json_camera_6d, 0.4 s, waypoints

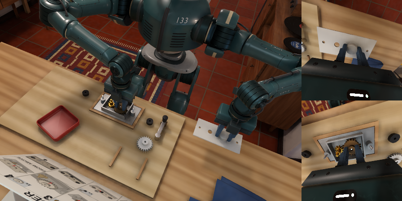R -116 20 867, -11 63 77, 91 37 -17, 21. L 246 116 754, -11 63 77, 92 36 -17, 30. Base. Camera 737, 11 -63 -77
{"right": {"position": [-0.116, 0.020, 0.867], "rotation": [0.393, -0.684, 0.615, 0.913, 0.372, -0.170], "gripper": 0.021}, "left": {"position": [0.246, 0.116, 0.754], "rotation": [0.386, -0.684, 0.619, 0.916, 0.363, -0.170], "gripper": 0.030}, "base": [0.000, 0.000, 0.000]}

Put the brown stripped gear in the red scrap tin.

{"right": {"position": [-0.116, 0.017, 0.863], "rotation": [0.393, -0.684, 0.615, 0.913, 0.371, -0.170], "gripper": 0.000}, "left": {"position": [0.246, 0.116, 0.753], "rotation": [0.385, -0.684, 0.619, 0.916, 0.363, -0.168], "gripper": 0.000}, "base": [0.000, 0.000, 0.000]}
